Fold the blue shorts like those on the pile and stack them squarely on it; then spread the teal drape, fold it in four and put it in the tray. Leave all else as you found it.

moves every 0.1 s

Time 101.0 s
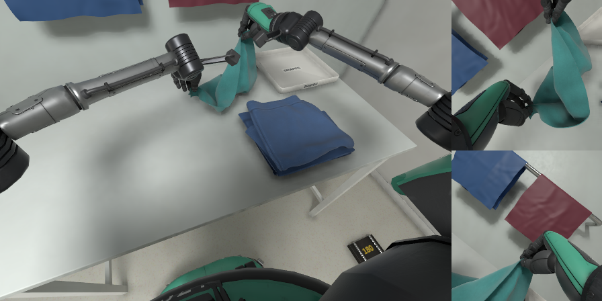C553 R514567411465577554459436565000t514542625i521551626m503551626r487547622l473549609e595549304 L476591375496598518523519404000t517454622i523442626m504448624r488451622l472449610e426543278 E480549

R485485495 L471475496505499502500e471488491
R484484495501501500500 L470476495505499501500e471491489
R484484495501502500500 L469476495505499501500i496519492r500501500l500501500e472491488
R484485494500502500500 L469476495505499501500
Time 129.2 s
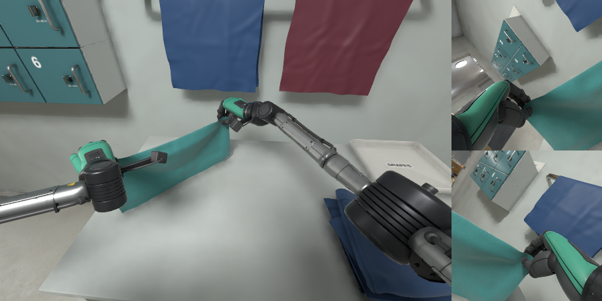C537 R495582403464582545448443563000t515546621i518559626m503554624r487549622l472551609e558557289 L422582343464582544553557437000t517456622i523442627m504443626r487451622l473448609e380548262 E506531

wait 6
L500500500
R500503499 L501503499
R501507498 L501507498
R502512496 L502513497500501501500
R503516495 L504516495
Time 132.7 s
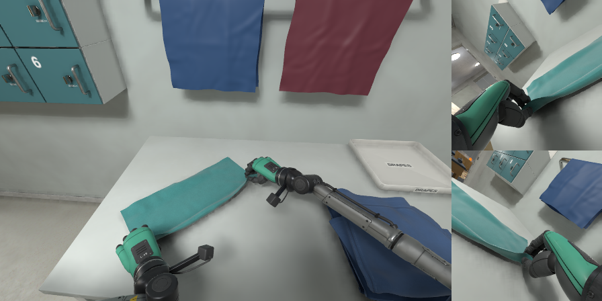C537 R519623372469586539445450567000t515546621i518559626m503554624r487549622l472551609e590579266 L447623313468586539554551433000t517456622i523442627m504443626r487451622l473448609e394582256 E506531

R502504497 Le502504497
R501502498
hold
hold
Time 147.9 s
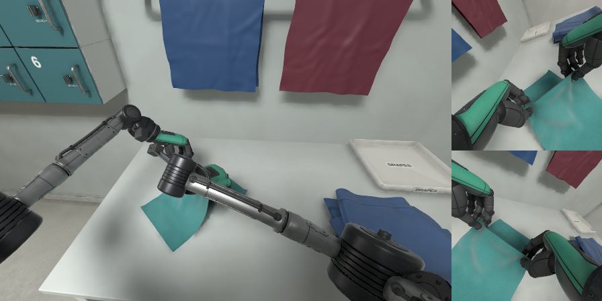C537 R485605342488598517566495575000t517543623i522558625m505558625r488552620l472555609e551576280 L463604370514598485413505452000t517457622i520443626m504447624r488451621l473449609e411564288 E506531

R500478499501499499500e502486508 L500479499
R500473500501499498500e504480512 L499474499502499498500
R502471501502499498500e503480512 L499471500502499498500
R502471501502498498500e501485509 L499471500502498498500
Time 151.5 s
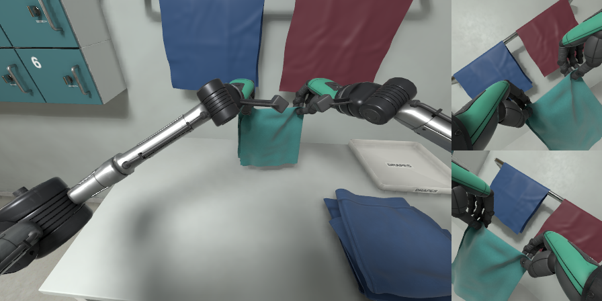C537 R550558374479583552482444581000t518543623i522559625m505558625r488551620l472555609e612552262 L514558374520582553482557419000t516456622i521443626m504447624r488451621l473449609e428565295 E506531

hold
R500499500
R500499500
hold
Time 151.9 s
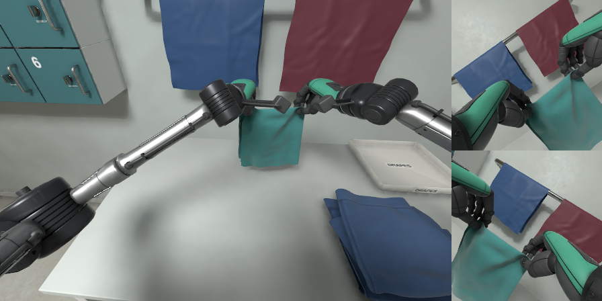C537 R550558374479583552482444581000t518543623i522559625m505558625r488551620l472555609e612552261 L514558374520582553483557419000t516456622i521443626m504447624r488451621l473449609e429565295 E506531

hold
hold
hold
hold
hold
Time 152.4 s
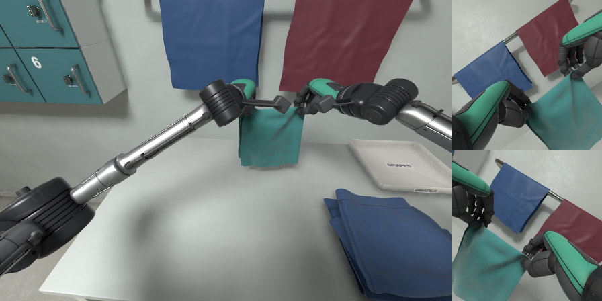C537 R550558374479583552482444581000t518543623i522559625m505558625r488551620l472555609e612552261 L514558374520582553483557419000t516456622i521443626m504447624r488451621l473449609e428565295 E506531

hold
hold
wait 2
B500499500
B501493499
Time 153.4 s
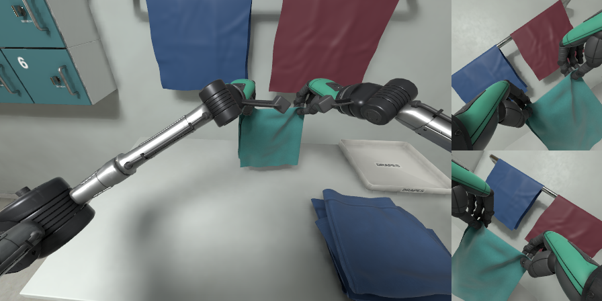C537 R550558374479583552482444581000t518543623i522559625m505558625r488551620l472555609e610552261 L514558374520582553483557419000t516456622i521443626m504447624r488451621l473449609e426565294 E506531

B508449493
B509442493
B509437492
B510433491
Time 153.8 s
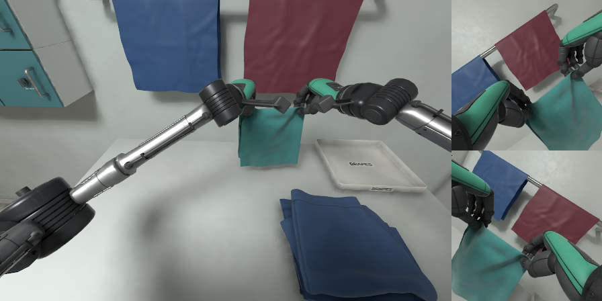C537 R550558374479583552482444581000t518543623i522559625m505558625r488551620l472555609e613552261 L515558374520582553483557419000t516456622i521443626m504447624r488451621l473449609e429565295 E506531

B511430490
B511428490
B511427490
B511428490
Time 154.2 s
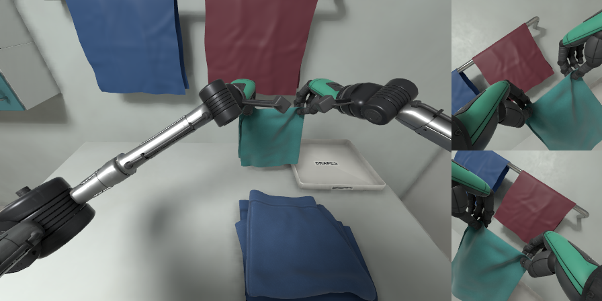C537 R550558374479583552482444581000t518543623i522559625m505558625r488551620l472555609e608552261 L514558374520582553483557419000t516456622i521443626m504447624r488451621l473449609e425565294 E506531

B511431491
B510434491
B509439492
B509445493
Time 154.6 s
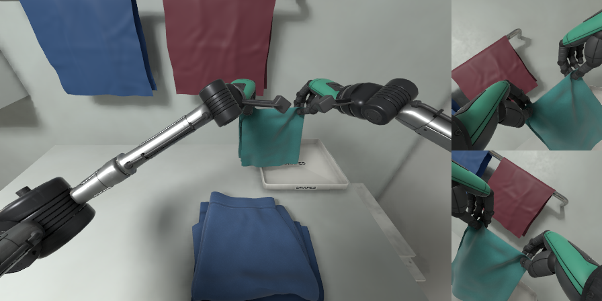C537 R550558374479582552483444581000t518543623i522559625m505558625r488551620l472555609e609552261 L514558374520582553482557419000t516456622i521443626m504447624r488451621l473449609e425565294 E506531

B508452494
B507459494
B505468495
B503478497
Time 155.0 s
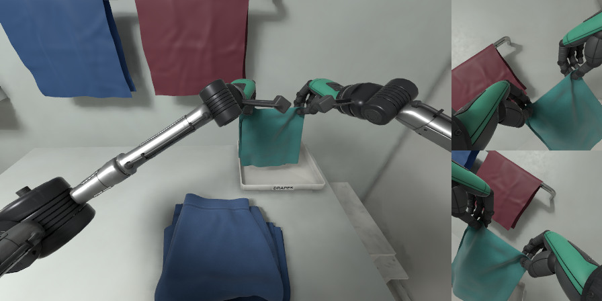C537 R550558374479582552483444581000t518543623i522559625m505558625r488551620l472555609e610552261 L514558374520582553482556419000t516456622i521443626m504447624r488451621l473449609e426565295 E506531

B502487498
hold
hold
hold
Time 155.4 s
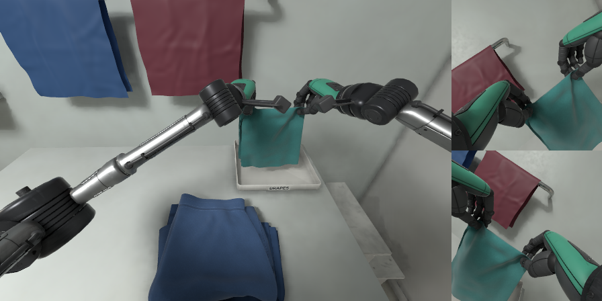C537 R550558374479583552482444581000t518543623i522559625m505558625r488551620l472555609e612552261 L515558374520582553483557419000t516456622i521443626m504447624r488451621l473449609e429565295 E506531

hold
hold
hold
hold
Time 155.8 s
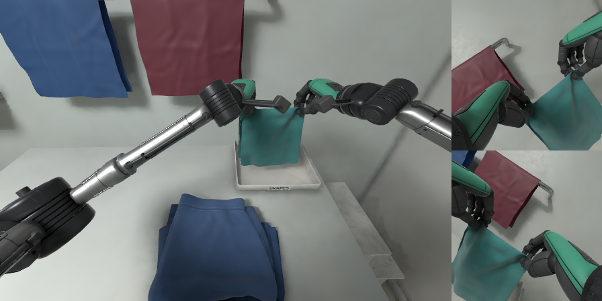C537 R550558374479582552483444581000t518543623i522559625m505558625r488551620l472555609e612552261 L514558374520582553483557419000t516456622i521443626m504447624r488451621l473449609e428565295 E506531

hold
hold
hold
hold
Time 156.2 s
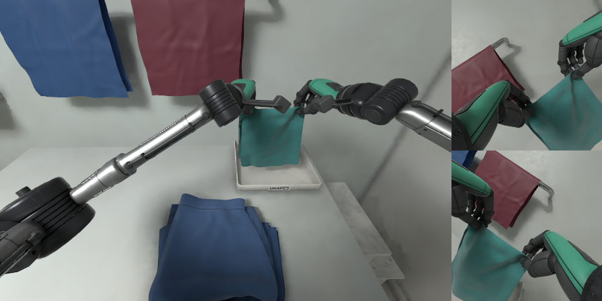C537 R550558374479583552482444581000t518543623i522559625m505558625r488551620l472555609e612552261 L514558374520582553483557419000t516456622i521443626m504447624r488451621l473449609e428565295 E506531

hold
hold
hold
R501500503 L501500503
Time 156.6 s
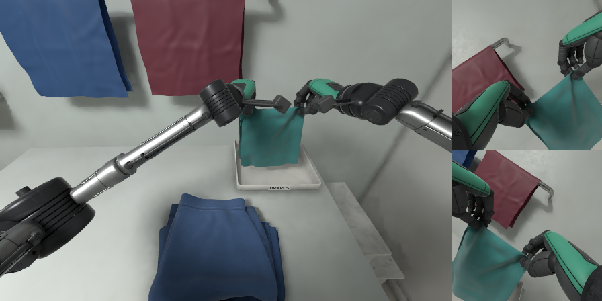C537 R550558374479583552482444581000t518543623i522559625m505558625r488551620l472555609e612552261 L514558374520582553483557419000t516456622i521443626m504447624r488451621l473449609e429565295 E506531

R502500507501500500500 L502500507501500500500
R503500512502500500500 L504500512
R504500515502500500500 L504501515501500500500
R504501519502500500500 L505502518502500500500
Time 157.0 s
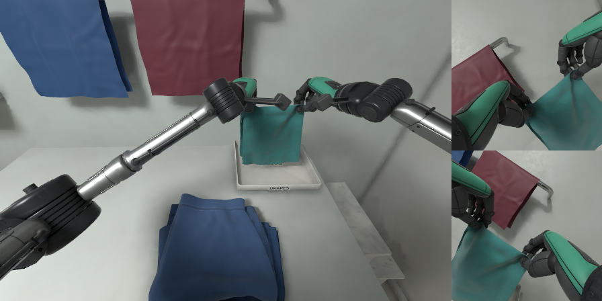C537 R551558379479582554482443580000t518543623i522559625m505558625r488551620l472555609e610553263 L516558379520582554483557420000t516456622i521443626m504447624r488451621l473449609e431565296 E506531

R505502521502500500500m500491496 L505502520
R506503521503500500500 L506503521503499500500
R506504521503500500500i498484494 L505503521
R505505521503499500500l500499500 L506505520503499500500
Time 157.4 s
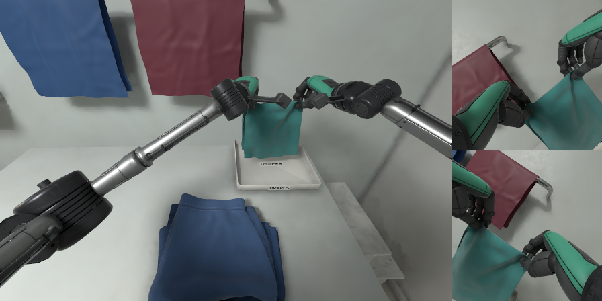C537 R553560389479580557482440578000t518543623i522559625m504558625r488551620l472555609e607553268 L518560388519580557483560422000t516456622i521443626m504447624r488451621l473449609e436564297 E506531

R505505521 L505505520503500499500
R505505521503500500500 L505506520503500499500
R505505521503500500500 L505506521503500500500
R506506521503500500500 L505507520503500500500
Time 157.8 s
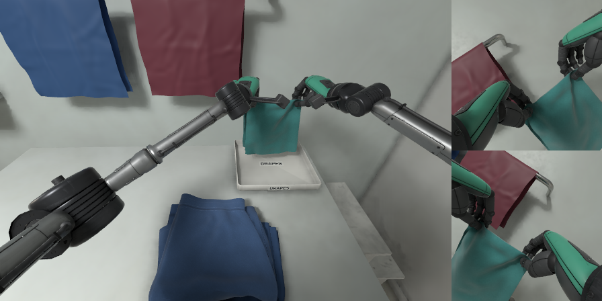C537 R555562397478578559481437576000t517543623i522559625m504558625r488551620l472554609e602553272 L520562397519578560483563424000t516456622i521443626m504447624r488451621l473449609e441563298 E506531

R505507521503500500500 L505507520503500500500e513494503
R505508520503500500500 L504508520503499500500e513493503
R504508520503500500500 L504508520503499500500
R504507520503500500500 L504508520503500500500
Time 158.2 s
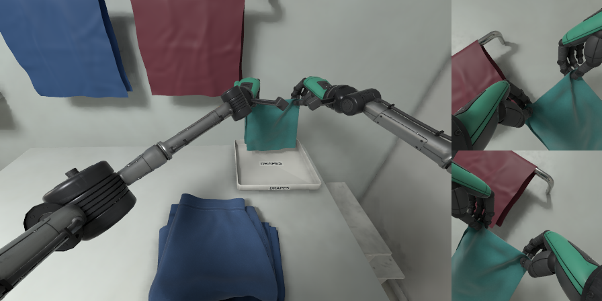C537 R557565406478575562481435573000t517543623i522559625m504558625r488551620l472554609e597552277 L522565405519576562484565426000t516456622i521443626m504447625r488451621l473449609e447560299 E506531

R504508521503500500500 L504508520503500500500
R505508521503501500500 L504508520503500499500
R505509521503501500500 L504510520503500499500
R504510520503501499500 L504512519504500500500
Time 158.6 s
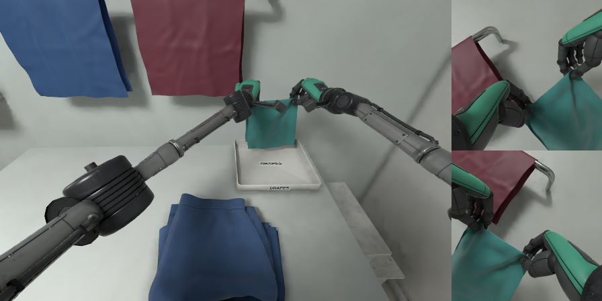C537 R559568414478573565482432571000t517543623i522559625m504558625r488551620l472554609e588552282 L523569414520573565484568428000t516456622i521442626m504447625r488451621l473449609e455557299 E506531

R504512519503500499500 L504513518
R504515516503500499500 L503515515503500500500e528484497
R502520510502500500500 L502517510e527485496
R500522503 L500519503e517494496
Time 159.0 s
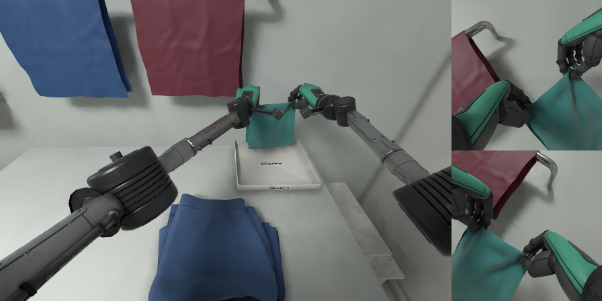C537 R560574420477571567482430569000t517543623i522559625m504558625r488551620l472554609e573553288 L524574419520571568483570431000t516456622i521442626m504447625r488451621l473449609e466552298 E506531

R500522498501501499500 L500521497501499500500e505504497
R501521493 L500521493e491511500
R501520490500500499500 L500520490499499500500e483513502
R501518487498499500500 L500518487498500500500e479512503
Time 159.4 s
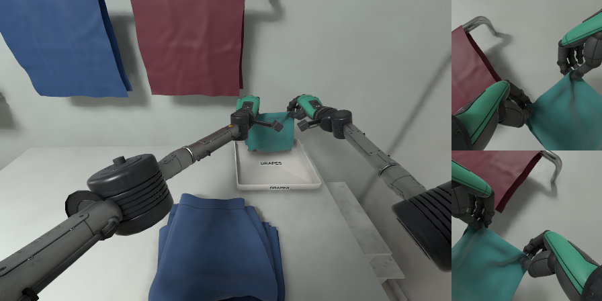C537 R560583417479571567481430569000t517543623i522559625m504558625r488551620l472554609e574559286 L524583416519571568484570431000t516456622i521442626m504447625r488451621l473449609e464555298 E506531

R500515486497499500500 L500516485497500500500
R500513485497499500500 L499514484496499500500
R500511486497499500500 L499510485496499500500
R500507489497499500500 L500507488497499500500
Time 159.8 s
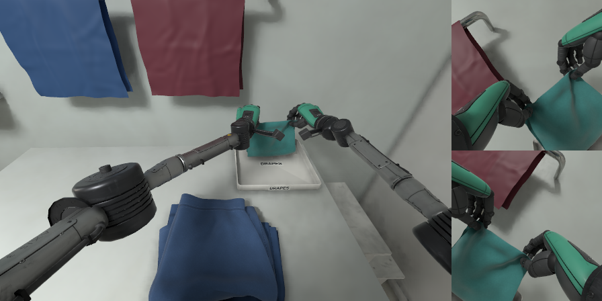C537 R560589412478574564481433571000t517543623i522559625m504558625r488551620l472554609e581563282 L524589411518574565485567427000t516456622i521442626m504447625r488451621l473449609e457559298 E506531

R500505491 L500505491498500500500
L500503495
R500501498
hold
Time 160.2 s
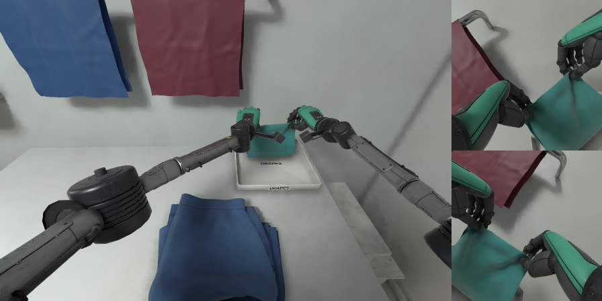C537 R560590410478575563480434572000t517543623i522559625m504558625r488551620l472554609e585564280 L524590409518575564485566426000t516456622i521442626m504447625r488451621l473449609e454561298 E506531

R500500499499500500500
hold
hold
R500499500
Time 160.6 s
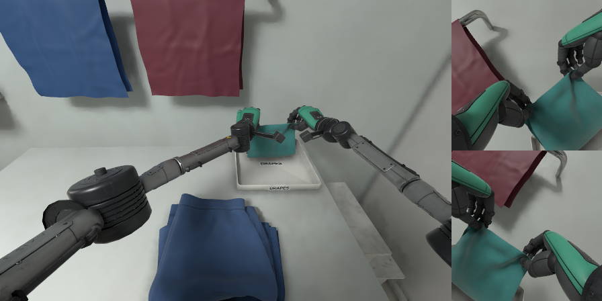C537 R560590410478575562480434573000t517543623i522559625m504558625r488551620l472554609e585563280 L524590409518575564485566426000t516456622i521442626m504447625r488451621l473449609e454561298 E506531

hold
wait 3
R500501498 L500501497499500500500
R500503495499499500500 L499503495
R500505492498499500500 L499506492498499500500
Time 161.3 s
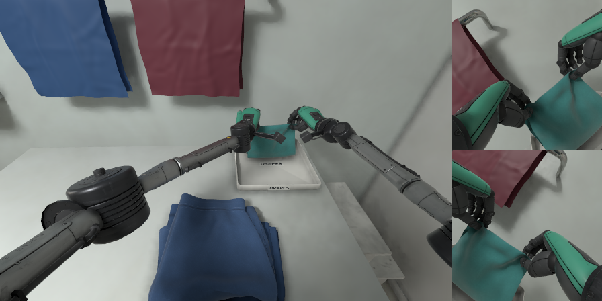C537 R560590410478575562480434573000t517543623i522559625m504558625r488551620l472554609e586563279 L525590408518575563485565426000t516456622i521442626m504447625r488451621l473449609e453561298 E506531

R500506491497499500500e512496495 L499507490497499500500
R500508489497500500500e514494494 L500508487496499499500
R500510487496499500500e515493494 L499510487496499499500
R499511486496499500500e515493494 L499511486495500500500
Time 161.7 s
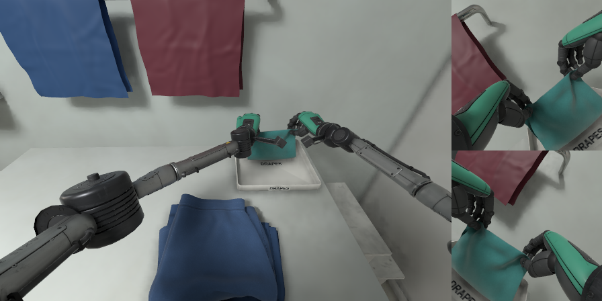C537 R560594406477578559480437575000t517543623i522559625m504558625r488551620l472554609e591562277 L524594404518578560486562423000t516456622i521442626m504447625r488451621l473449609e450563297 E506531

R500511487495499500500e513493495 L499511486495500500500
R500510487495500500500e512493495 L499510486495500500500
R499510487495500500500e511493495 L500510486495499500500
R500510486495499500500e510493495 L499510487495499500500
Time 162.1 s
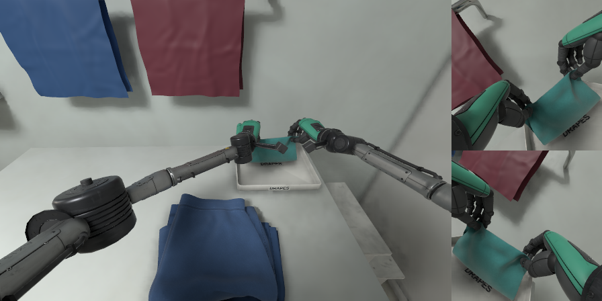C537 R559599400477582553479443579000t517543623i522559625m504558625r488551620l472554609e596559275 L524599398518582554487557419000t516456622i521443626m504447625r488451621l473449609e447565297 E506531

R500511486494499500500e509495495 L500511487495499500500
R500510487494499500500e508497496 L500511487494500500500
R499511488494499500500 L500512487494500500500
R499511488494499500500 L499510487494500500500
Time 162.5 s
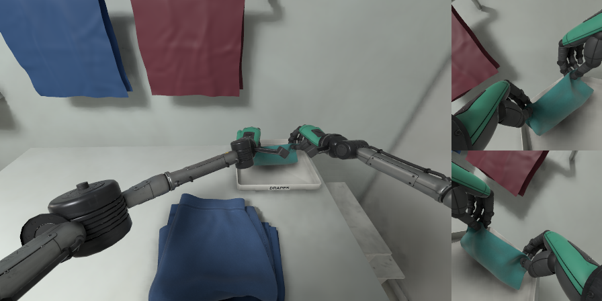C537 R559603394476586546478449583000t517543623i522559625m504558625r488551620l472554609e599557273 L524604392518586548487550415000t516456622i521443626m504447624r488451621l473449609e445567296 E506531

R499511487494499499500 L499511487494499500500
R500511487493500499500 L500511487493499499500e496500500
R500511488493500499500 L501511487493499499500e497499500
R500511488493499500500 L500510487493500500500
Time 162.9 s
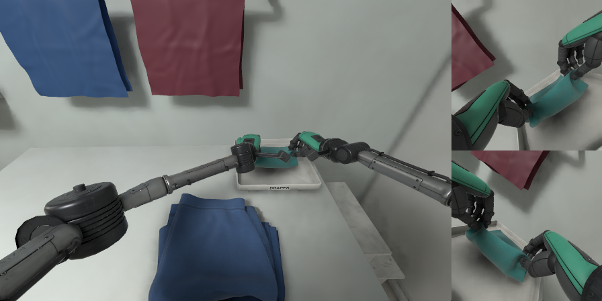C537 R559608389477590538477457587000t517543623i522558625m504558625r488551620l472554609e601557272 L524608387518590541489543410000t516456622i521443626m504447624r488451621l473449609e443568296 E506531

R500511487493499500500 L499511487493500500500
R500511487493500500500 L499511487493500500500
R500511488493500499500 L499511487493500500500
R499512487493500499500 L500511487493500500500
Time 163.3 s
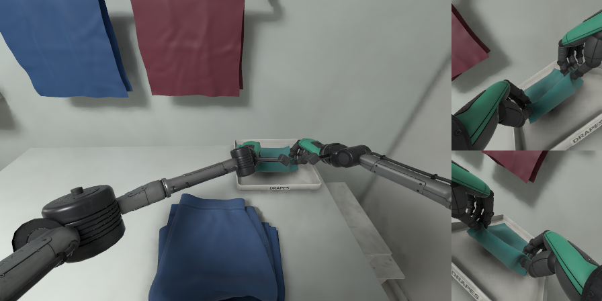C537 R559613384477593529476466591000t517543623i522558625m504557625r488551620l472554609e602557270 L524613381518593532489534407000t516456622i521443626m504447624r488451621l473449609e442569295 E506531

R500511487493500500500 L500512487493500499500
R500510488493500500500 L500511488493500499500
R500508490494500500500 L500509490494500500500
R500507492495500499500 L500506492495500500500
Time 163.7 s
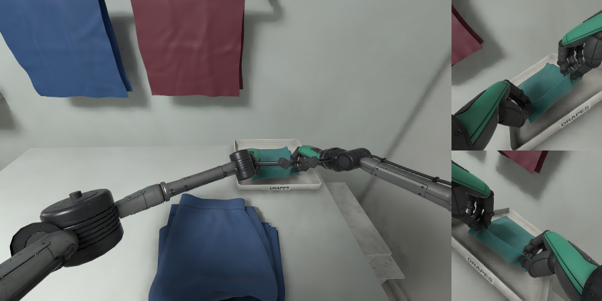C537 R559618379477595521476474594000t517543623i522558625m504557625r488551620l472554609e603557270 L524618377519595523490526404000t516456622i521443626m504447624r488451621l473449609e441570294 E506531

R500505494496500500500 L500505493496500500500
R500502497
R500501498
R500500499
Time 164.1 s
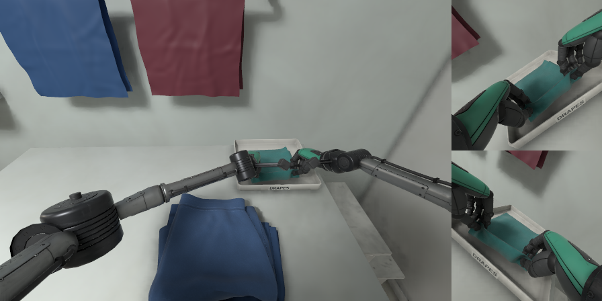C537 R559619377477596517476477595000t517543623i522558625m504557625r488551620l472554609e603557269 L524619375519596520490522403000t516456622i521443626m504447624r488451621l473449609e441571294 E506531

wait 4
L500500499
hold
hold
hold
R500501500502500499500 L500500500501501500500
R500502499503500499500 L500502500503501500500
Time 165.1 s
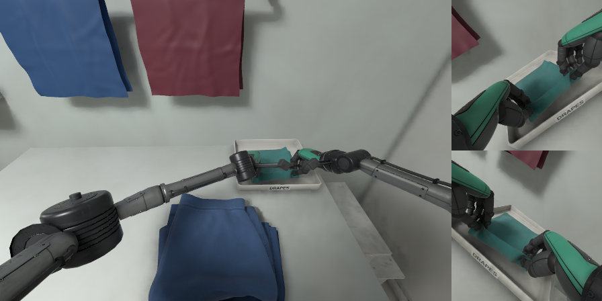C537 R559620377478596519476476594000t517543623i522558625m504557625r488551620l472554609e604557269 L524620375519596521489523403000t516456622i521443626m504447624r488451621l473449609e441571294 E506531

R501504499506501499500 L500504500506501500500
R501505499507501500500 L500505501508501500500
R501506500509501500500 L501506502509501500500
R501506502510501501500 L500506503510501500500
